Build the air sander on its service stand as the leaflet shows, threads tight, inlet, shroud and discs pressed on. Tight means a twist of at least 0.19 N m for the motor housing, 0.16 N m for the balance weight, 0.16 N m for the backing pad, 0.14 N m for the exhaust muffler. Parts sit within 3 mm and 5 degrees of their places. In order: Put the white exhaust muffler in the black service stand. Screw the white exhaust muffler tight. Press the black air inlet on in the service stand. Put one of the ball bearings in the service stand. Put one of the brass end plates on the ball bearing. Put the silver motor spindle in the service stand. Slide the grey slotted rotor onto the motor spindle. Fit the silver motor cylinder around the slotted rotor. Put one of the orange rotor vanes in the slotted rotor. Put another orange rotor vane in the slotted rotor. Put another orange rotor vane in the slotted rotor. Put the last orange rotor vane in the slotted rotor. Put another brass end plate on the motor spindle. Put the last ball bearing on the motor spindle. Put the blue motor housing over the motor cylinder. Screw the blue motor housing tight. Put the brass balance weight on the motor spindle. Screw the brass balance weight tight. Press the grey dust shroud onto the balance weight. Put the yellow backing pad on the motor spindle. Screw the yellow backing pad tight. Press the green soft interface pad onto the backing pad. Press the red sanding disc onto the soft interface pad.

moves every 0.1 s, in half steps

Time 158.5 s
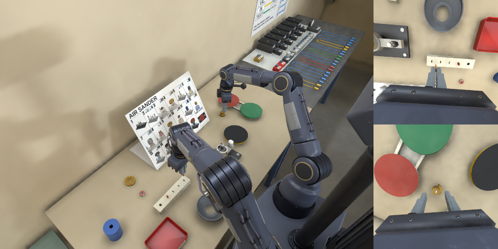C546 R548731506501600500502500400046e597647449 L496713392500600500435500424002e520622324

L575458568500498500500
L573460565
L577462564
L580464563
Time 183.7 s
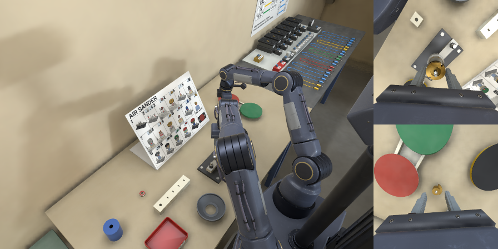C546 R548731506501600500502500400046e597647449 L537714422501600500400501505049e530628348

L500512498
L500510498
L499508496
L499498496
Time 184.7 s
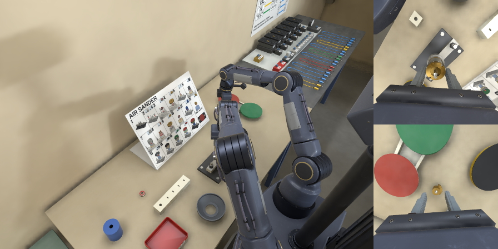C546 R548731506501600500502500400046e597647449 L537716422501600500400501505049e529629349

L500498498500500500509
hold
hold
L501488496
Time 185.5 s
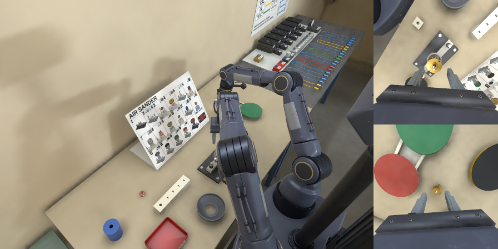C546 R548731506501600500502500400046e597647449 L535703421500600500400500505058e530626345

L440456467500490500503
L416480460500486500497
L409496456500486500500
L407502454500486500494
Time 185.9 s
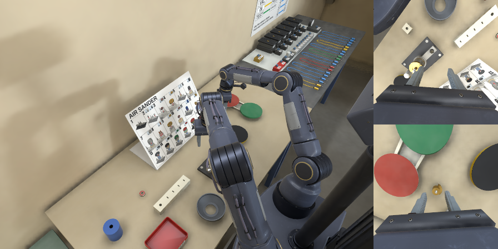C546 R548731506501600500502500400046e597647449 L517699413501600500400501495061e525624337

L407502454500486500500
L405500456500486502494
L405500454500486502500
L409498456500486500500
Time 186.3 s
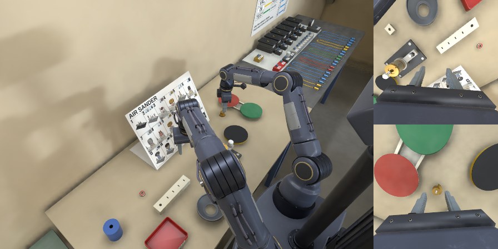C546 R548731506501600500502500400046e597647449 L497699404500600500401500485053e519624331

L404496452500486500500
L404498452500488500497
L406502452498488502500
L407504454498486502500
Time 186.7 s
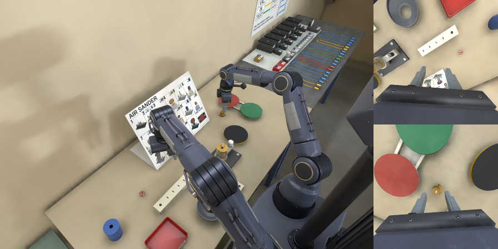C546 R548731506501600500502500400046e597647449 L476699394500600500403500475050e514626327

L405502454500486500500
L404502452500486500500
L406508452500486500500
L418524458500486502503
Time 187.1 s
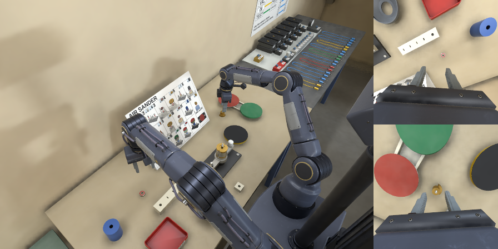C546 R548731506501600500502500400046e597647449 L456701385501600500406501465050e507630326

L443546473500492502500
L466564485500496502500
L487570495
L496574499500500500503
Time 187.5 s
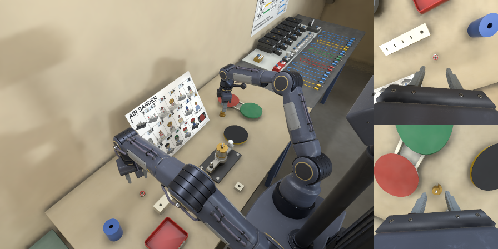C546 R548731506501600500502500400046e597647449 L449715382500600500407500463053e501634327

L500578500500500500495
L500576500
L500572500
L502560500500500500505
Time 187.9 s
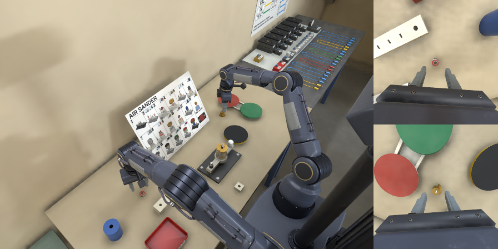C546 R548731506501600500502500400046e597647449 L449732383500600500407500463048e497639330

L504540497
L503522495
L501510496
hold
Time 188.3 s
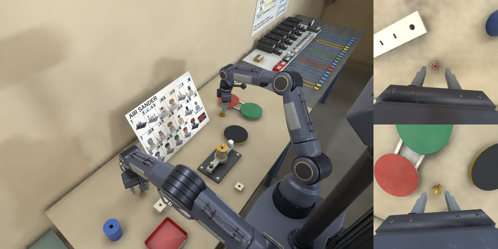C546 R548731506501600500502500400046e597647449 L449736382500600500407500463048e496641332

hold
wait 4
L504512497
L507526494
L505528495
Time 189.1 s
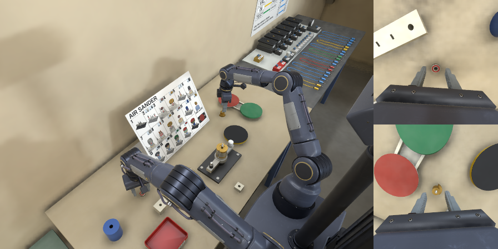C546 R548731506501600500502500400046e597647449 L450740382500600500407500463048e495641332

L503518495
L501508496
hold
hold
L502498500500500502465
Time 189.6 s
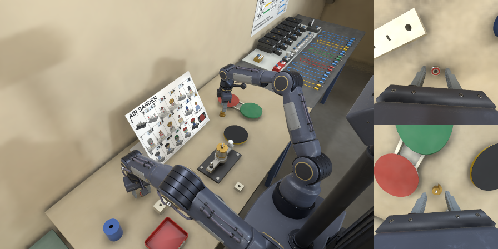C546 R548731506501600500502500400046e597647449 L450742382500600500407500463048e495642332

hold
hold
hold
hold
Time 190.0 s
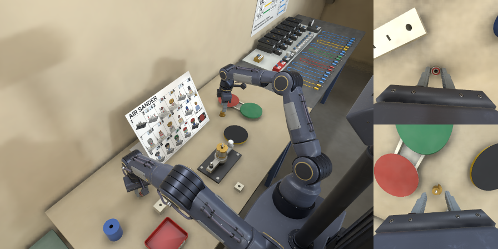C546 R548731506501600500502500400046e597647449 L450742382499600500407499462025e495642332

hold
hold
hold
L502472500
L507444503
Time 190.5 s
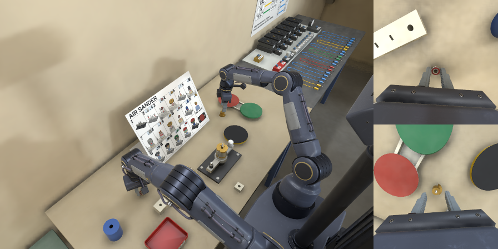C546 R548731506501600500502500400046e597647449 L450738382499600500407499463024e496641332

L529432510
L551438520
L570448530
L581460538
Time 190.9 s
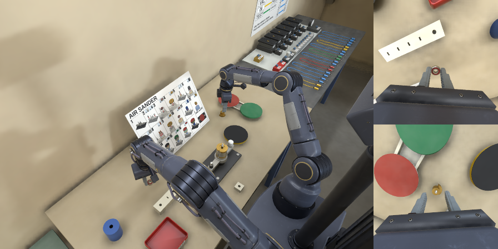C546 R548731506501600500502500400046e597647449 L462726387499600500407499462024e503634330

L589464543
L590464541
L590464539
L585464537
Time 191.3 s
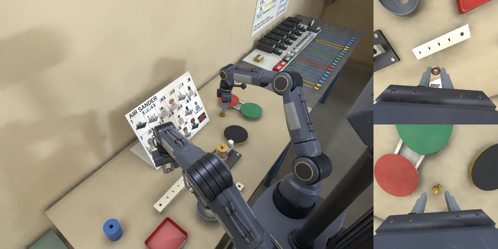C546 R548731506501600500502500400046e597647449 L481718397499600500407499462024e511629331

L587462537
L591458536
L592458538
L586462539
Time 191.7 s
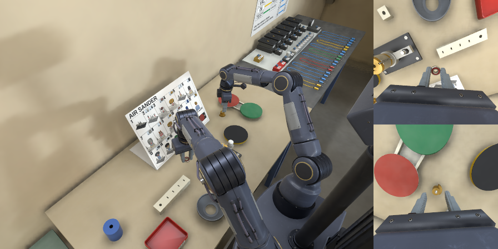C546 R548731506501600500502500400046e597647449 L500710405499600500407499462024e519625333

L588462541502502498500
L588464539
L586464539
L584464542500500500500
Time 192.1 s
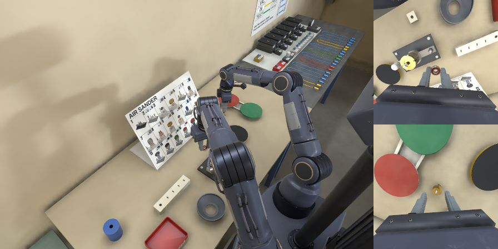C546 R548731506501600500502500400046e597647449 L519702414500600500407500463024e526624337

L586462539
L581464534
L569482527
L551508520
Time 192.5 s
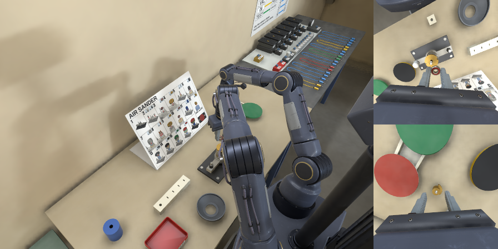C546 R548731506501600500502500400046e597647449 L535697421500600500407500463024e533624343

L524526509
L509534502
L499530496
L499520496
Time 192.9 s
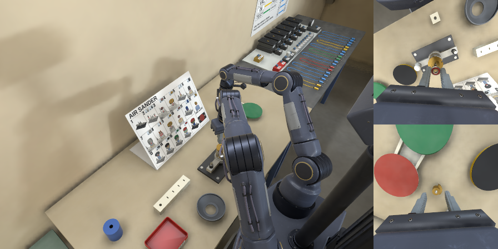C546 R548731506501600500502500400046e597647449 L537703422500600500407500463024e534626346

L502508498
L502502498
hold
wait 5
L501500494
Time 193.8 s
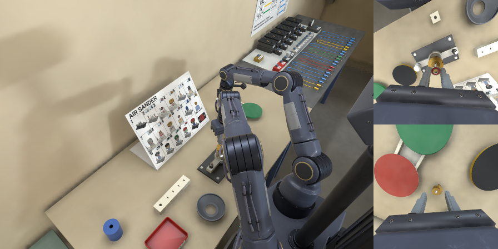C546 R548731506501600500502500400046e597647449 L537704422500600500407500463024e534626346

L503504493
L501506496
L502508498
L501510496
